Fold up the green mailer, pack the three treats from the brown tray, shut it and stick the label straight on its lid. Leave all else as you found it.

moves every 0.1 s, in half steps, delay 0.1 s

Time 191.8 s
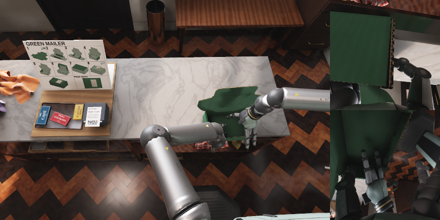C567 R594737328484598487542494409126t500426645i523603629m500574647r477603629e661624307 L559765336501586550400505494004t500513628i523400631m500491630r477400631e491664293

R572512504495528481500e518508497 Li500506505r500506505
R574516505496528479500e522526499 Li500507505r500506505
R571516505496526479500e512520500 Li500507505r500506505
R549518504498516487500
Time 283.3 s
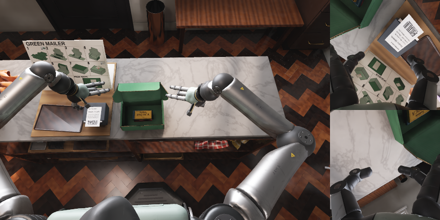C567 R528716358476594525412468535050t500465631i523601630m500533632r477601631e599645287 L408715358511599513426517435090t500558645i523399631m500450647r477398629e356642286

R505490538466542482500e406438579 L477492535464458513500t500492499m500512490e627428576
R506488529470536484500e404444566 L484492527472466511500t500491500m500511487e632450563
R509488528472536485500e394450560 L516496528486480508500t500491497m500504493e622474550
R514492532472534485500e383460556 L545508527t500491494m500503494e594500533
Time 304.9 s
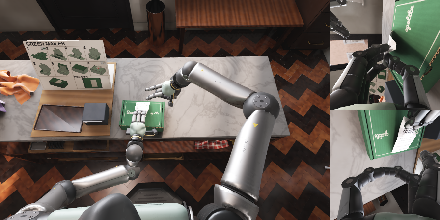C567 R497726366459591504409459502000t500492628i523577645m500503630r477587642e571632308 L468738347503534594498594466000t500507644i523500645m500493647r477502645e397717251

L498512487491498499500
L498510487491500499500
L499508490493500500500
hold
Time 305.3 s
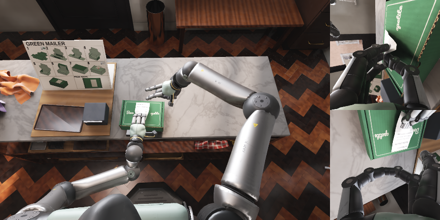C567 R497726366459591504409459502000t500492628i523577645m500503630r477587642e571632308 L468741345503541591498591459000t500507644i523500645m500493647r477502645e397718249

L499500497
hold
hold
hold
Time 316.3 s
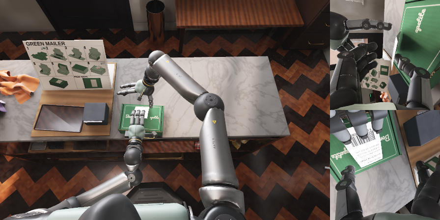C567 R465728364459590484411465529126t500424645i523602629m500574647r477602629e536648315 L468730341502534594499594466036t500528645i523475646m500475647r477476646e406722235

L501516494488502500500e499498509
L501516494487500499500
L501518494484500500500
L500520493478500501500
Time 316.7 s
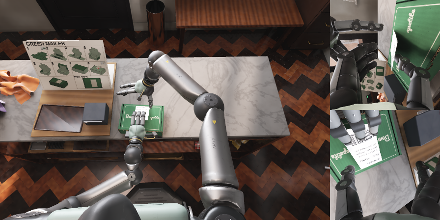C567 R465728363459590484411465529126t500424645i523602629m500574647r477603629e536648315 L469735341503544590499590456036t500528645i523475646m500475647r477476646e406722236

L499522495476500502500
L500522500474500501500
L500518500477500500500
L501508498486500501500
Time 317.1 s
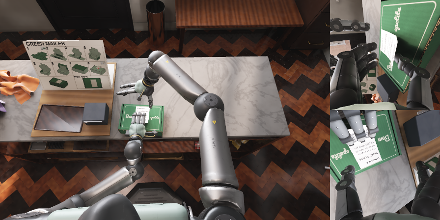C567 R465728363459590484411465529126t500424645i523602629m500574647r477603629e536648315 L468740340502558581498581442035t500528645i523475646m500475647r477476646e410722237

hold
Lt500500499
hold
hold
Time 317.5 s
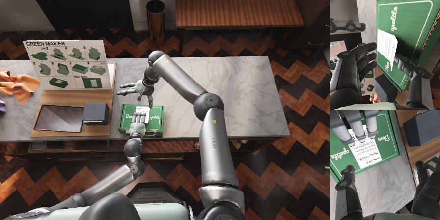C567 R465728363459590484411465529126t500424645i523602629m500574647r477603629e536648315 L468741340502562579498579438035t500528645i523475646m500475647r477476646e412722238

Lt500501500
R500498496
hold
hold
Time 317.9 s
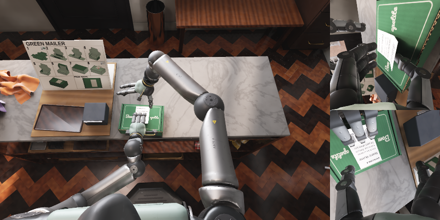C567 R465728363459590484411465529126t500424645i523602629m500574647r477603629e536648315 L468741340502562579498579438036t500528645i523475646m500475647r477476646e412722238

R477512488
R451526480
R443536478
R450538482
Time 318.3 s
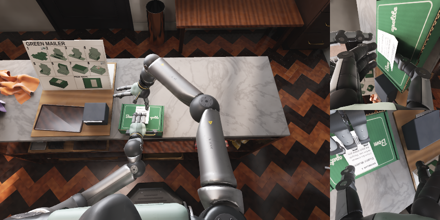C567 R458732361459590484411465529126t500424645i523602629m500574647r477603629e533650315 L469741340502562579498579438036t500529645i523475646m500475647r477476646e412722238

R469542489
R490540494
R500530496 Lt500500501
R502520497
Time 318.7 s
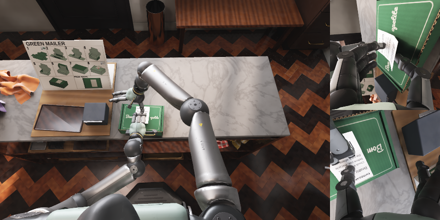C567 R453741359460590484411465529126t500424645i523602629m500574647r477603629e525655314 L468741340502562579498579438036t500529645i523475646m500475647r477476646e412722239

R502518497t500501500
R502516497
hold
Lt500498499
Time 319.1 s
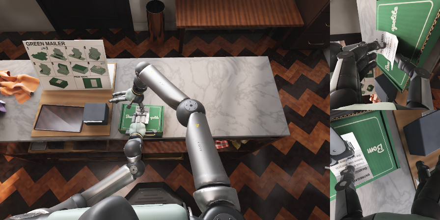C567 R453741359462591484410467529126t500423644i523602629m500574647r477603629e522654314 L468741340502561579498579439037t500530646i523475646m500475647r477476646e412722238

Rt500502501
hold
Lt500498499e495498509
L501498498e478492529
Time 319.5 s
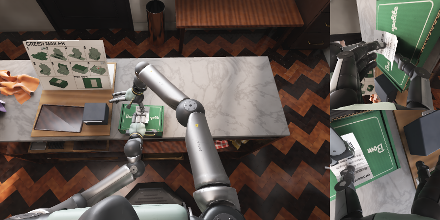C567 R453742359462591484410468530126t500424645i523602629m500574647r477603629e522654314 L468741340502561579498579439036t500529645i523475646m500475647r477476646e412722238

Le463486550
Le457480560
Rt500502501 Le460476562
Lt500499499e463472562
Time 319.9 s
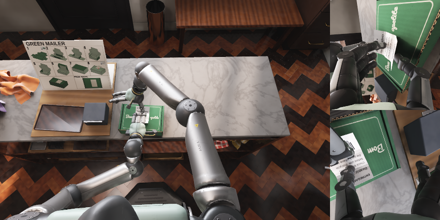C567 R453742359462591484410468530126t500424645i523602629m500574647r477603629e522654313 L468741340502561579498579439035t500528645i523475646m500475647r477476646e405720247

Le467470562
Le471468560
L500498500493500500500e476468556
L500498504478500501500e490478536
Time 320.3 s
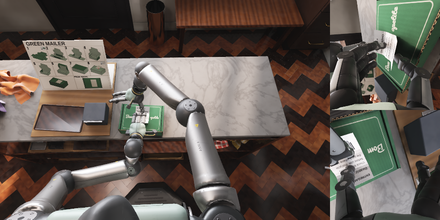C567 R453742359462591484410468530126t500424645i523602629m500574647r477603629e522654314 L468741340502562579498579438035t500528644i523475646m500475647r477476646e397713261

L500496507469500500500
L499496509467500501500
L498498503468500502500
L498498499474500501500t500501501
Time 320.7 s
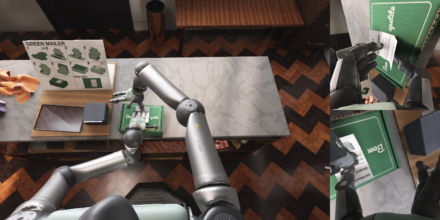C567 R453742359462591484410468530126t500424645i523602629m500574647r477603629e522654313 L468741342502577564498564423035t500527644i523475646m500475647r477475646e398711265

L500500496481500500500
Rt500502501 L500498496
hold
hold
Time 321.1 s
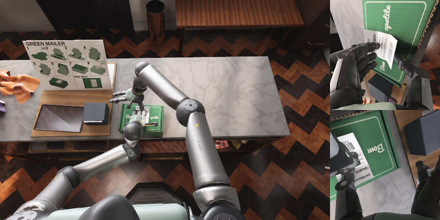C567 R453742359462591484410468530126t500424645i523602629m500574647r477603629e522654314 L468741341501584555498555416036t500528645i523475646m500475647r477476646e402712264

Lt500499500
L502498489504500500500t500498500
L501498471514500499500
Rt500503501 L498496457520500498500t500499500
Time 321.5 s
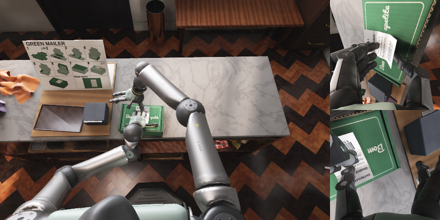C567 R453742359462591484410468530126t500424645i523602629m500574647r477603629e522654314 L468741338501581559498559419034t500527645i523475646m500475647r477476646e397710267

L498492457522500499500
L500488461519500500500e459404596
L501488463516500500500e482390601
L504490463514500499500
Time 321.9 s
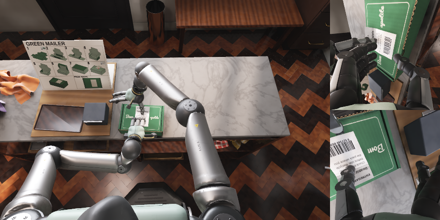C567 R453742359462591484410468529126t500424645i523602629m500574647r477603629e522654313 L467739331502572570498570428034t500527645i523475646m500475647r477476646e388695282

L502488466517500499500
L499488471519500500500e571370584
L493486477521500501500e570386558
L495488478518500501500e536428529
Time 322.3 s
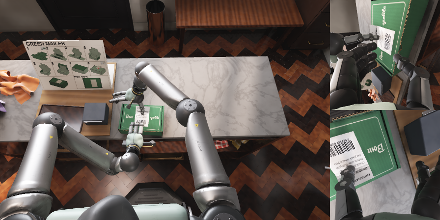C567 R453742359462591484410468530126t500424645i523602629m500574647r477603629e522654313 L466737325502560580498580440034t500527645i523475646m500475647r477475646e398664304

L496490476518500501500e508462510
L496490476519500500500e507480504
L480486483514498499500e493486503
L448480494507492500500e454486496
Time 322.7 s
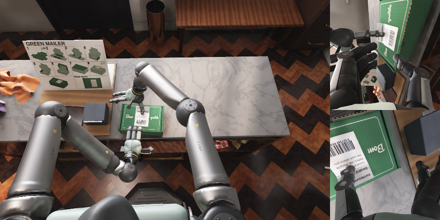C567 R453742359462591484410468530126t500424645i523602629m500574647r477603629e522654313 L464734321502548588498588452034t500527645i523475646m500475647r477476646e407651309

L420478501503486499500e420484489
L407478500502486501500e413482483
L409478497502486501500e408484478
L412478496502486501500e406488470
